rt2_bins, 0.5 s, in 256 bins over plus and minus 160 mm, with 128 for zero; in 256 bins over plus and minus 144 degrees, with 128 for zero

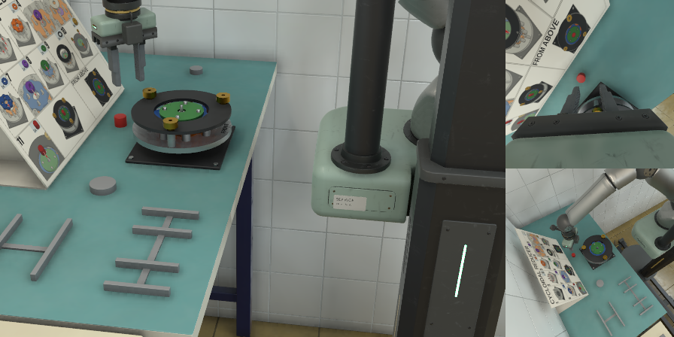R 202 591 97, 0 0 -100, 67 -74 0, 37. Camera -1028 182 614, 86 12 -49, 14 -99 1

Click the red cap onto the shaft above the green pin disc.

0 117 140 95 128 128 146 168
